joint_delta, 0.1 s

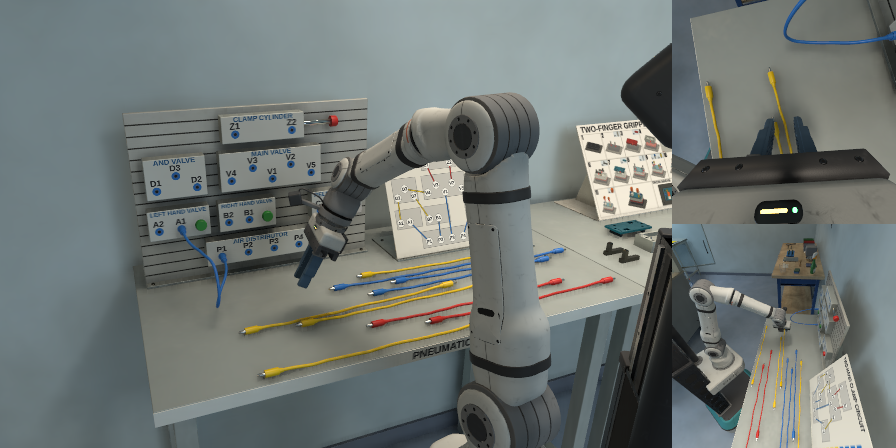R joints 46 7 113 32 55 -92, 449 -264 101, 41 20 -89, 47 -88 2, 27. Torso joints 340. Base. Camera 149 679 606, 22 -90 -37, -97 -24 0

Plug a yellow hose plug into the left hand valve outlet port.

R525502515498538408500
